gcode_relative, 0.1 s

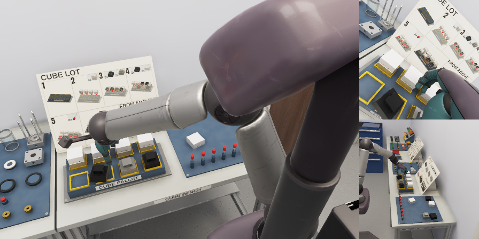R 462 380 929, 0 -1 -100, 100 6 0, 58, tips 15 10 124, 24 83 125, 6 82 126, -10 40 66, -21 39 59. Base. Camera -199 336 1602, 72 -22 -65, -31 -95 -2

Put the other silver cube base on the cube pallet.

G91 G1 X6.3 Y-23.1 Z-1.2 A0.0 B0.0 C3.7 S57.8
